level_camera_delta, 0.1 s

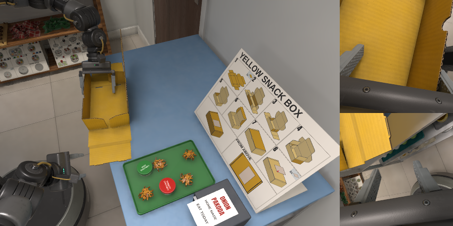R -308 741 380, 30 76 58, 14 57 -81, 58. L -298 701 703, 1 81 -59, -96 -17 -24, 110. Base. Camera 1528, 0 77 64, 100 0 0

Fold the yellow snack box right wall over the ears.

R509534500514510488500 L499507500499500504499 B500500500
